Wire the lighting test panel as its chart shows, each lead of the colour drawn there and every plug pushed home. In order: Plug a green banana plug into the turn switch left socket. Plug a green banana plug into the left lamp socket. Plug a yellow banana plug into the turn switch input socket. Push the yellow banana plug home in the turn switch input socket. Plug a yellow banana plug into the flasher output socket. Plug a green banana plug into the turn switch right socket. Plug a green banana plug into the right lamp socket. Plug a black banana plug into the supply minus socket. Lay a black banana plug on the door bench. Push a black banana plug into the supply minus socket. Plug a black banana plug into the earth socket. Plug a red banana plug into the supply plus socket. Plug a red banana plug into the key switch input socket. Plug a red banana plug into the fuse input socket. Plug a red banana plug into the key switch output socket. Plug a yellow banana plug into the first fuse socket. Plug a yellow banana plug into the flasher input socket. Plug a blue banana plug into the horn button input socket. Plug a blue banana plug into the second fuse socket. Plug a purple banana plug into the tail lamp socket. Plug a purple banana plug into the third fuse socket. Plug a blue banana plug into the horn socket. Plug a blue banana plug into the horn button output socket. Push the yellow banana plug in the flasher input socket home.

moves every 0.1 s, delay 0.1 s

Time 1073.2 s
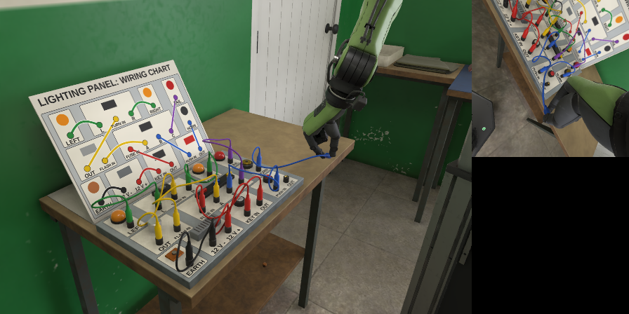C528 R555604442539591513410535526000t516538625i516559626m507545563r490543556e593503481

R498512480481497505500
R496510482482497505500
R495508484483498506500
R494505487483498505500
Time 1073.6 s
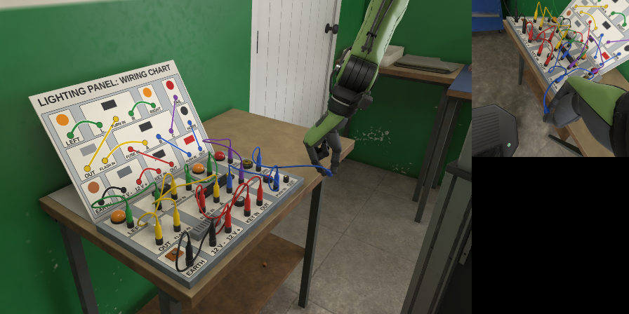C528 R554609432532594489406533512000t516538625i516559626m507545563r490543556e596504480

R494503490484497505500t502525489i505472488
R493501493484496506500t501517493i503480492r500501499
R493499496485495505500t501514495i503484494
R493497499485495505500
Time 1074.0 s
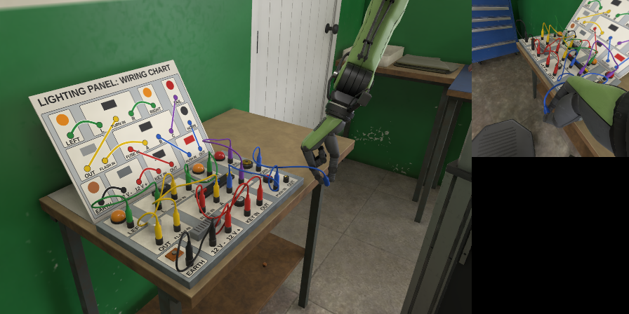C528 R551610427526591468404527500000t516538625i515559626m507545563r490543556e595503481

R492495502486494505500i503484495
R491492505486493505500
R491490508487493504500
R492489511487493503500
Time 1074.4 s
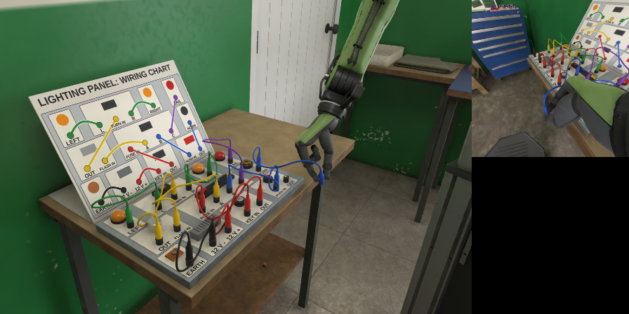C528 R548607427523584452403519486000t516537625i516559627m507545563r490544555e591502482

R492488515488493503500
R491486518488493503500
R488487524490494503500
R486490529492496503500i502484494
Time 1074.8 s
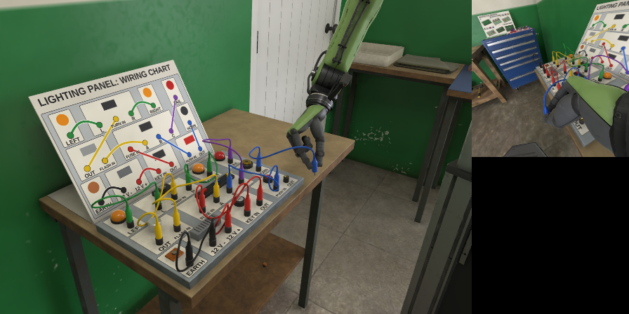C528 R544601433525576440404510473000t516537625i516559627m507545563r490544555e584500484

R483498529494501503500t502518494i503481493r500499501
R482507526496507504500t502521492i503478491
R484513518497510504500t502524490i503476490
R488515511499509503500t502521492i503479492
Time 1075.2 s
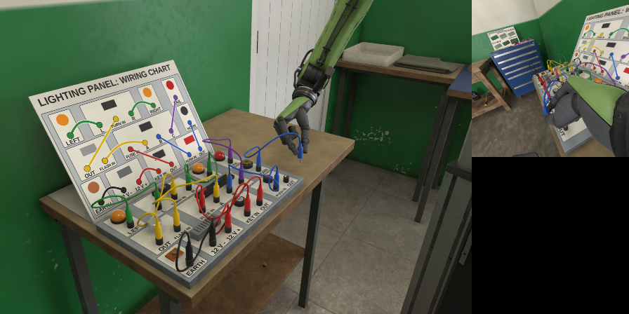C528 R537599445521571432404503473000t516537625i517559627m507545563r490543556e580503482

R492512505500507502500t502519493i503481493
R494508503500505501500t502515495i500484494
hold
hold
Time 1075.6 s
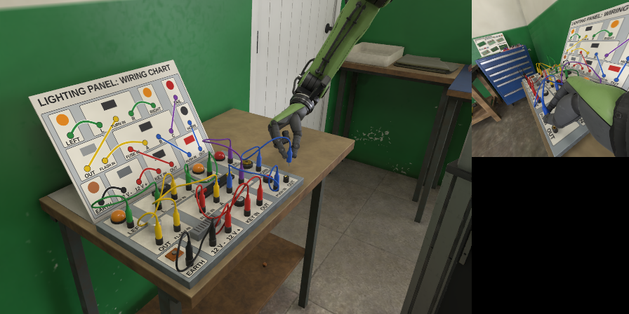C528 R533604448512570430401500484000t515538625i516559627m507545563r490543556e581510478

hold
hold
hold
R500500500
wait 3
R500501500
R500503500499502501500
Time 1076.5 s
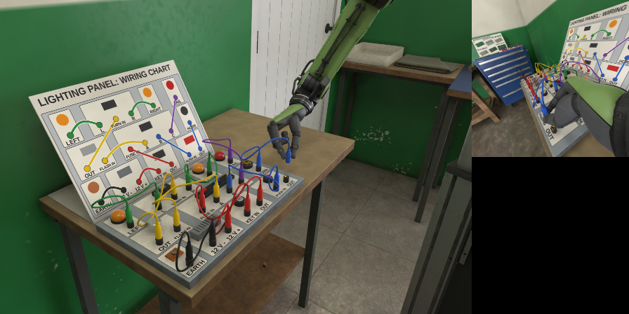C528 R532604448511570430401500484000t515537625i516559627m507545563r490543556e582511478

R500505500499503501500
R501506500499503501500
R501507500499504500500
R501508500498504500500
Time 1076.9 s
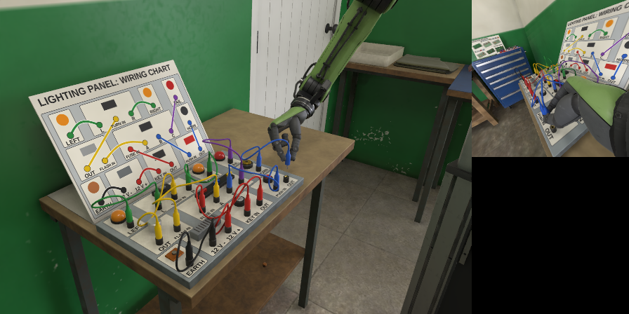C528 R532606448508569428401498488000t515537625i516559627m507545563r490543556e583513476

R500508500499504501500
R500508500499504501500
R500506500499503500500
R500504500499502500500
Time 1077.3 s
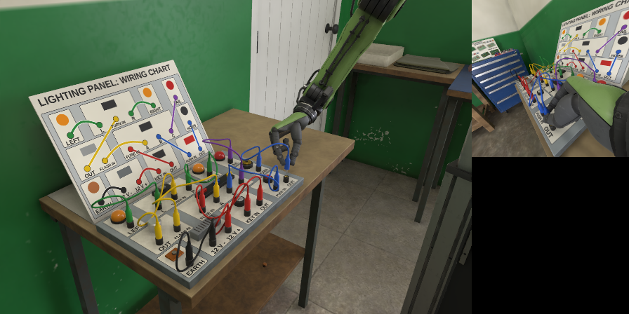C528 R532609448503568427400497494000t515537625i516559627m507545563r490543556e584518473

R500502500500501500500
hold
hold
hold
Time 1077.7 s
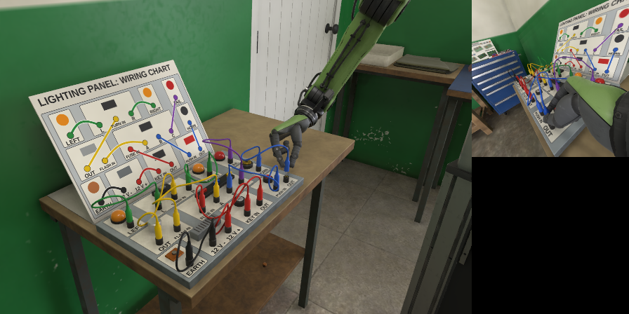C528 R532610448501568426400497496000t515537625i516559627m507545563r490543556e584519472

R501501500t504516495i502485495
R501501500500501500500
R501502499499501500500
R501503499499502500500
R501503499
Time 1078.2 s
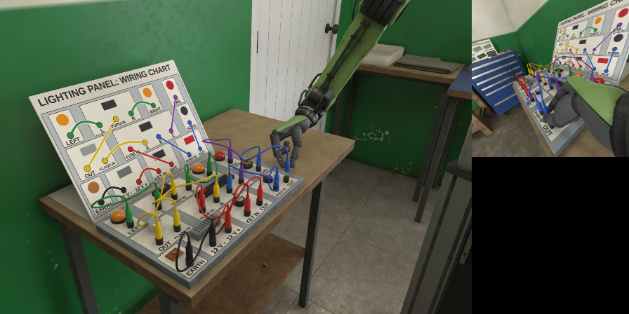C528 R532611448501567426400497497000t517537625i516559627m507545563r490543556e584520471

R500503499500501500500t501515494
R500503500500501500500
R500504500t500517494i502483494
R501504500501501499500t500519492i503480492
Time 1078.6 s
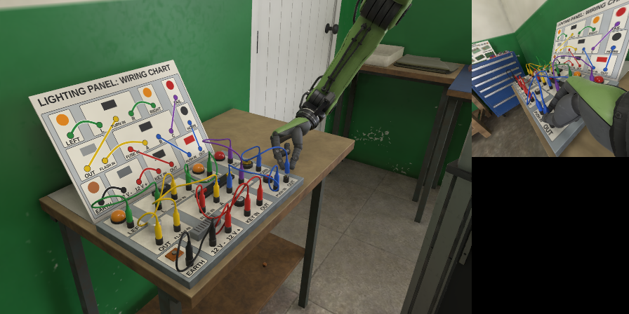C528 R532612448499567425400497498000t518538625i516559627m507545563r490543556e584521470

R501504500501501499500t500521492i504477491
Rt499523490i505474489
Rt499525489i506471487
Rt499527487i506468485
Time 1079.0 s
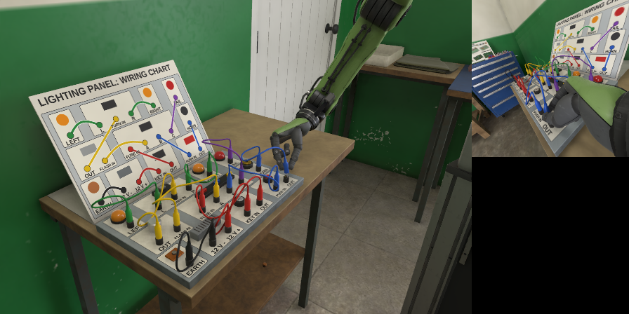C528 R532612448499567426400497499000t519539624i515560627m507545563r490543556e584522470

hold
Rt498527488
hold
hold
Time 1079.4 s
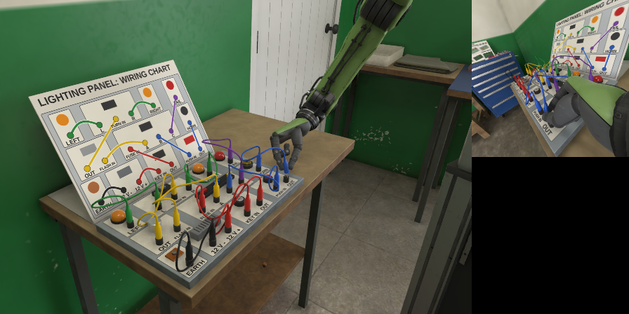C528 R532612448499567426400497499000t519540624i516560627m507545563r490543556e584522470

hold
hold
hold
Rt497526487
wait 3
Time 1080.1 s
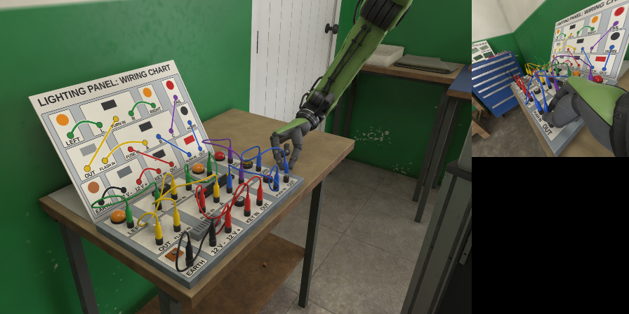C528 R532612448499567426400497499000t519540624i516560627m507545563r490543556e584522470

Rt496526488i506467484
hold
hold
hold
hold
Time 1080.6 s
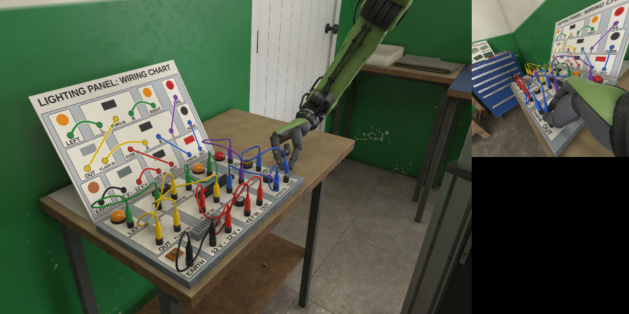C528 R532612448499567426400497499000t519540624i516560627m507545563r490543556e584522470

hold
Rt495526488
hold
hold
hold
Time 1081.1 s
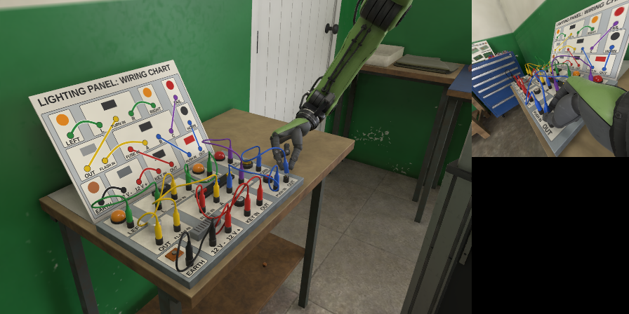C528 R532612448499567426400497499000t518539624i516560627m507545563r490543556e584522470

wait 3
Rt494526488
hold
hold
R501502499
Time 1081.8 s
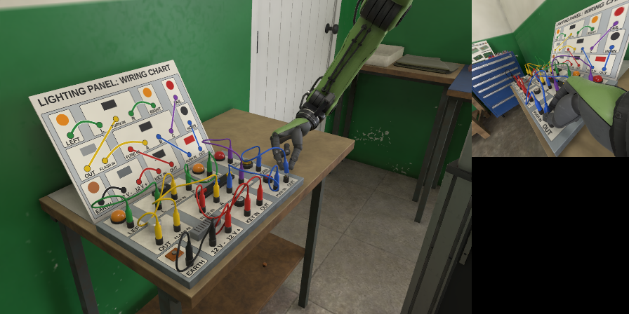C528 R532612448499567426400497499000t518539624i516560627m507545563r490543556e584522470

R501501499500500500500
R500499499500499500500
R499497499
R499496499500499500500
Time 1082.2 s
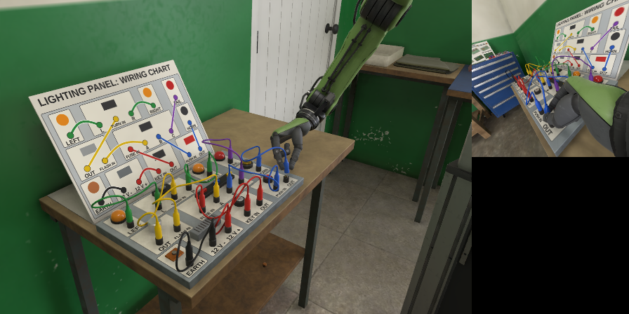C528 R532612448499567425400497499000t515539624i515560627m507545563r490543556e584521470

R499497499500499500500
R499498500t503527488
Rt509519493i504476489r500501499
Rt515511498i501488495
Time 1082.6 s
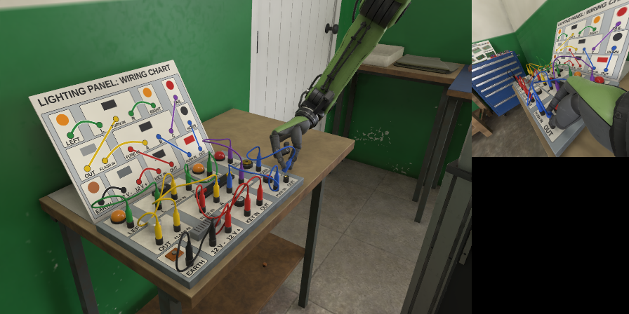C528 R532611448500567425400498497000t500541622i517555625m507545563r490543556e584520471

Ri499506504
Rt507502500i499503502
Rt506491505i497512507m499498512r500496511
R500500499t507493504i498511505m499498511
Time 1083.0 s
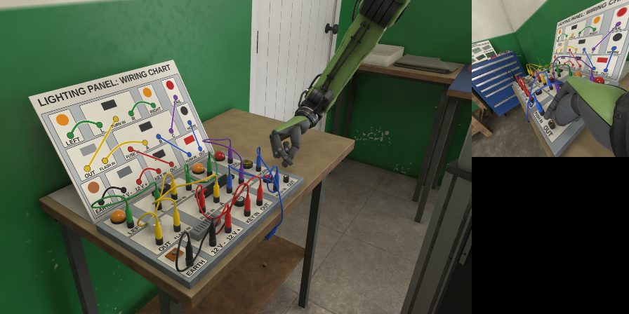C528 R532611448500567425400498497000t509552619i519539619m507546563r490544555e584520471

Rt507505499i500499500m500499506r500498506
Rt509516493i503488492m500500498r500501498
Rt509517492i503487492r500500497
Rm500500497r500500497
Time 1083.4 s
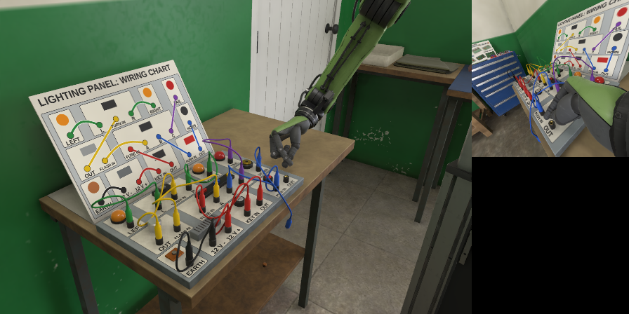C528 R532611448500567425400498497000t509552620i519538619m506544571r490540563e584520471

Ri502492495m500500497r500500497
hold
Rm500500497r500501497
hold
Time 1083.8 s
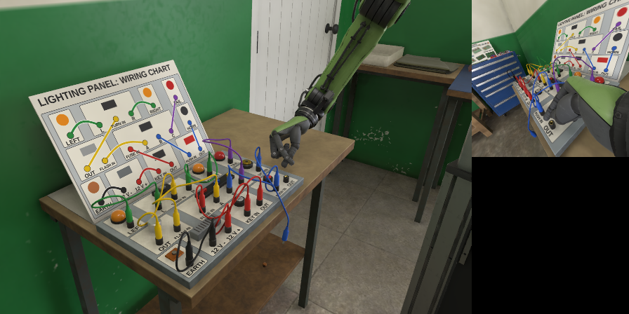C528 R532611448500567425400498497000t509553619i520536618m506545569r490541559e584520471

Rt509514493m500500497r500501498
Rr500501498
Rm500500497
Rr500501499
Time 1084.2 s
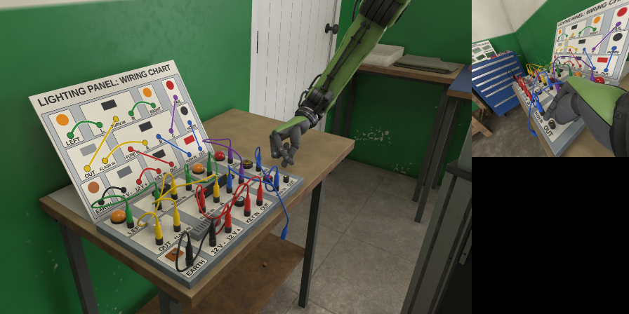C528 R532611448500567425400498497000t509554619i520536618m506546567r490542557e584520471

B500500498
Rm500500498r500501500 B500500487
B500500470
R501500501 B500500452
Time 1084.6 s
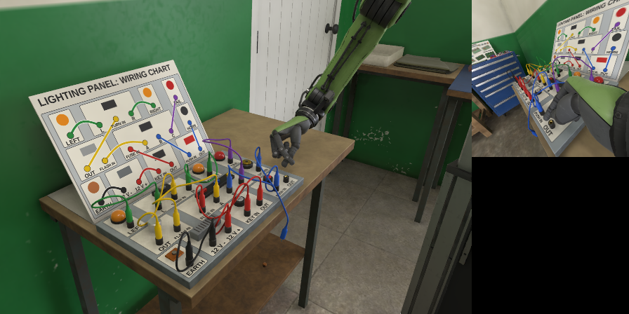C528 R532611449500567425400498499000t509554619i520536618m506546565r490543556e585520472

Rm501499498 B500500441
R502500501 B500500436
B500500438
B500500447
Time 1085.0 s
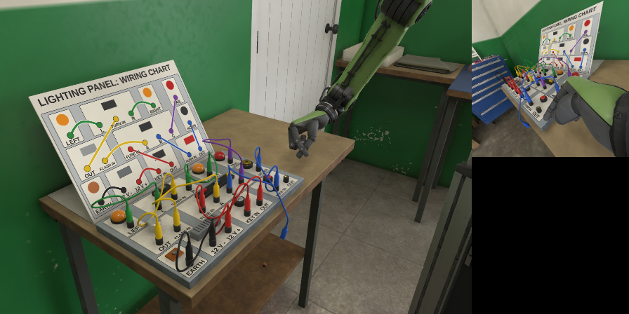C528 R545611463487567426401498515000t509554619i520536618m507546564r490543556e600520476

Rm500499499 B500500462
B500500481
R498500499
hold
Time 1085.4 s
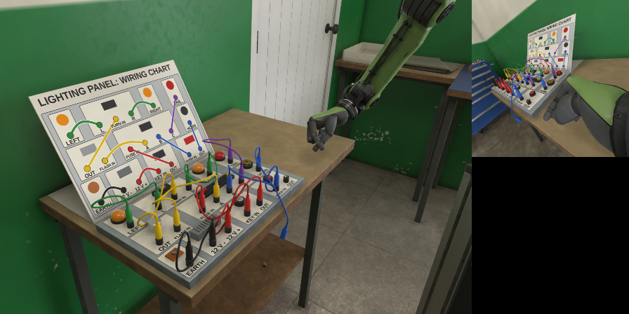C528 R556611471479567428404498527000t509554619i520536618m507546564r490543556e612520477

R499499499
hold
hold
R501500497501499501500
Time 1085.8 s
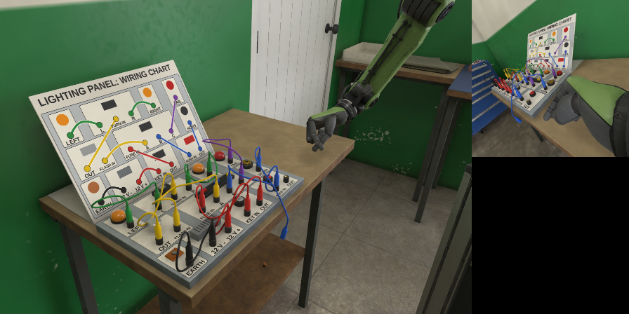C528 R555611470479567428404498526000t509554619i520536618m507546564r490543556e612520477

R501501494502498503500t508508496i501497498m500499500r500499501
R502503489505496506500t507493502i498511504m500498503r500498505
R503503484507494508500t506479505i496525507m500498508r500497507
R505503480508492510500t505476505i496528507m500499505r500499505
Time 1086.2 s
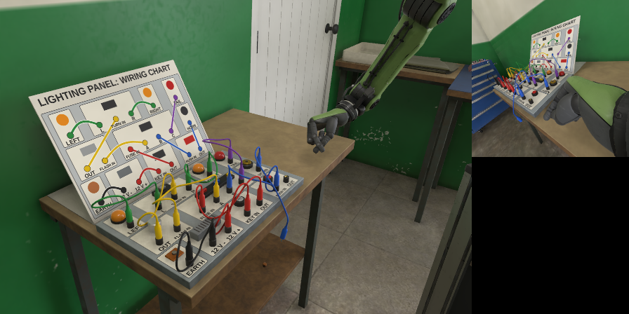C528 R555612468478568430403492523000t509552619i519538619m507545564r490542557e612521476

R506504478510492512500i496526507r500499506
R505505476511492513500m500500504
R504505475511493513500t503494502m500500502
R504505476511493513500t501498501m500500502
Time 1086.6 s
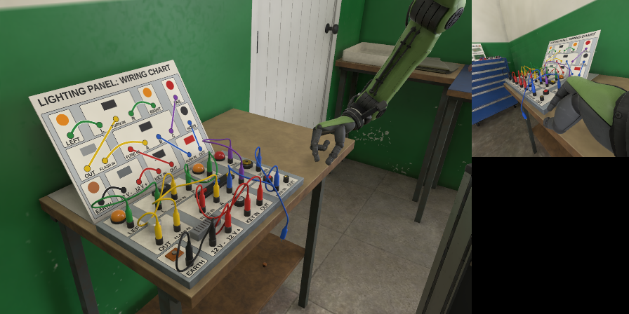C528 R557614459474574438404474509009t514530624i515564625m507544571r490540565e616524472

R505506477512494513500m500500502
R504506477513495512500
R502507477513495512500
R500508478513496512500
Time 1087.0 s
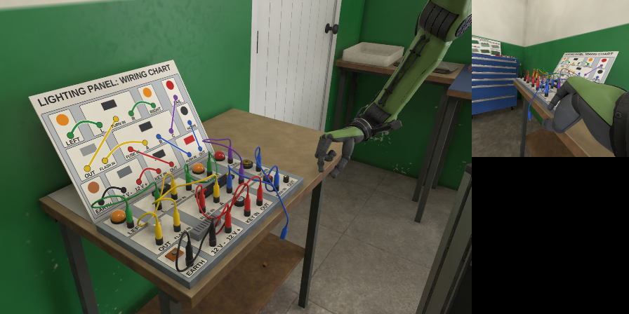C528 R559617449465578449410456494011t515528625i515565626m507544574r490540566e619527466

R499508479514497511500
R499509481515497510500
R498509481516497509500
R496509482516497509500
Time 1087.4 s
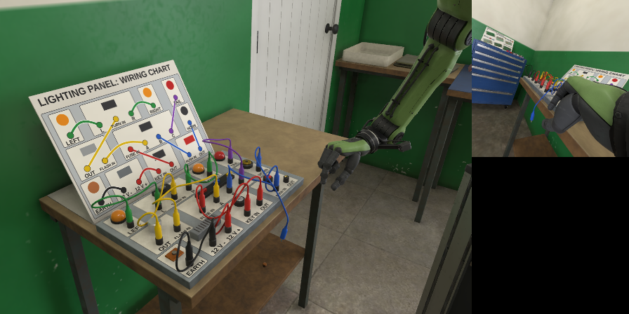C528 R559621440454581463419445479011t515528625i515565626m507544574r490540566e622531459

R495510482516497509500
R495511483516498508500
R494511483516497507500
R494510485517497506500
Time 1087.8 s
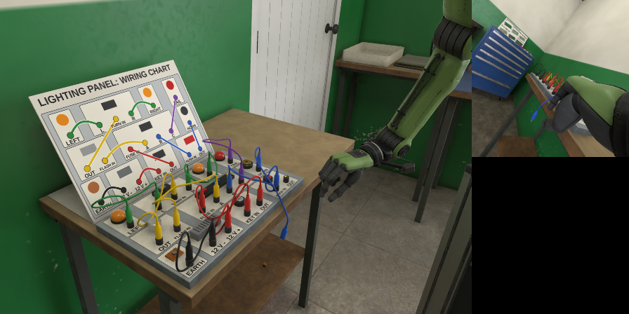C528 R557626433444581481428442462011t515528625i515565626m507544574r490540566e623535452

R494510486517497506500
R492510486517497506500
R492510487518496505500
R492509488518496504500
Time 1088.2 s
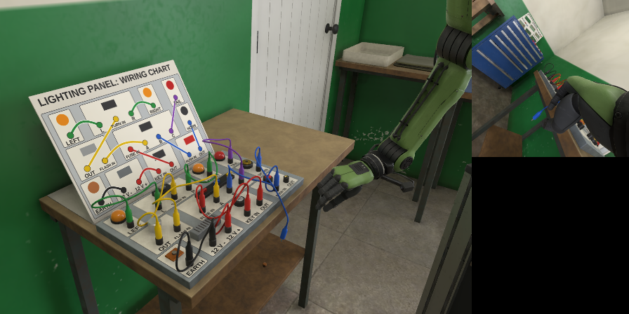C528 R554631427437578499435447445011t515528625i515565626m507544574r490540566e622538446

R492509489517496504500
R492508490517496504500
R491508491517495504500
R491507491517495503500
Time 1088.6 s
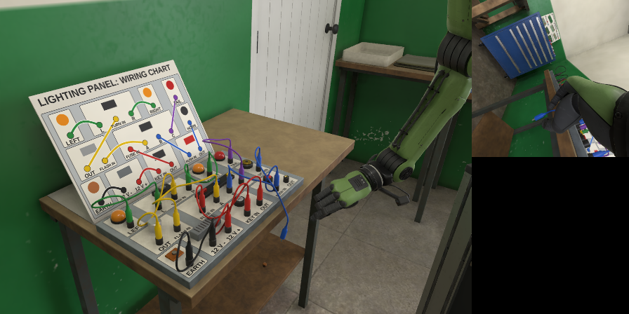C528 R550636423432572515442460429011t515528625i515565626m507544574r490540566e620541440

R490507492517495503500
R490507493518494503500
R490506494517494502500
R490505494516494502500
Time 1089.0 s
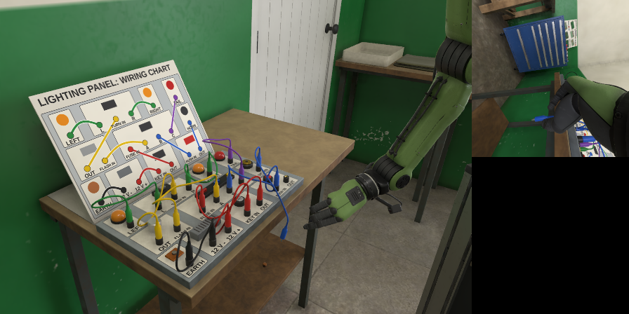C528 R546639420427563527450478416011t515528625i515565626m507544574r490540566e618543436

R491505495514494502500
R492504496512495501500
R494503498509496501500
R496502499506498501500
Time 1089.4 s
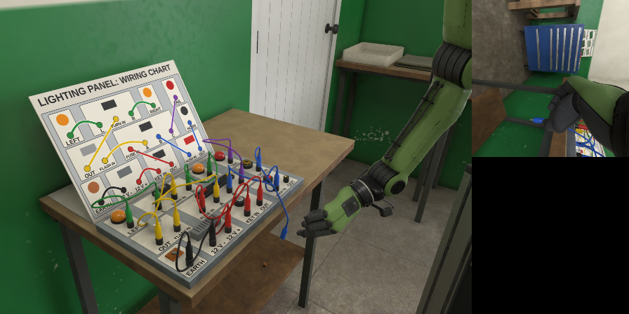C528 R541641419423555533457495410011t515528625i515565626m507544574r490540566e615545433

R498501499503499500500
hold
R500500500501500500500
hold
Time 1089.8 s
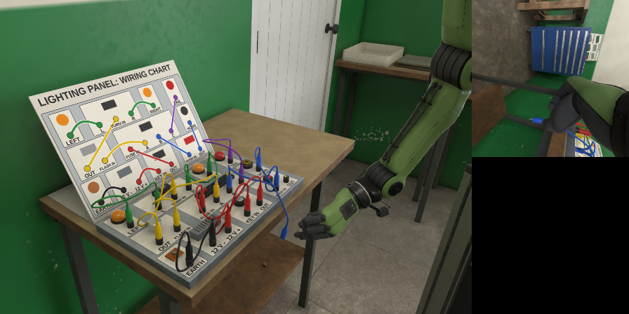C528 R540642418422552535460500408011t515528625i515565626m507544574r490540566e614545433

R500500500500500500500
hold
R498501500
R496502501
R493504503
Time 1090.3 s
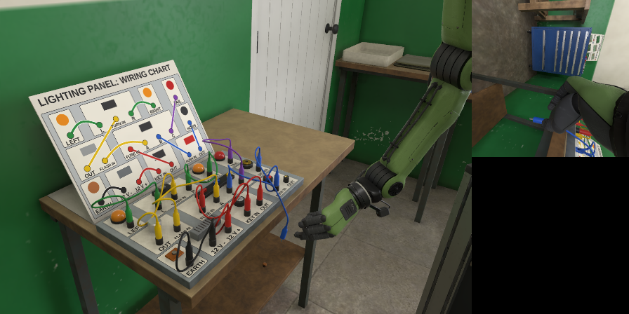C528 R540642418422552535460501408011t515528625i515565626m507544574r490540566e614545433

R491506504501500499500
R489506504
R490506503501500500500
R491506503
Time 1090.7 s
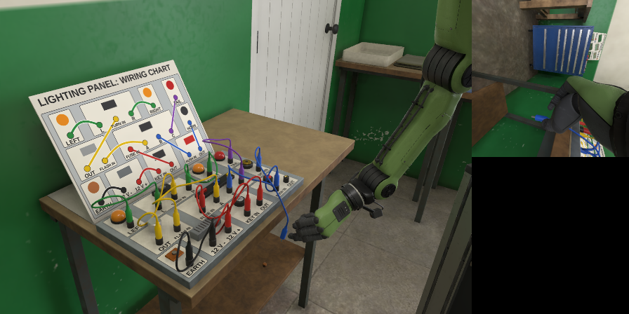C528 R536644420422552536459502409011t515528625i515565626m507544574r490540566e609547432

R493506503
R493504503500501500500
R495504502
R496503501
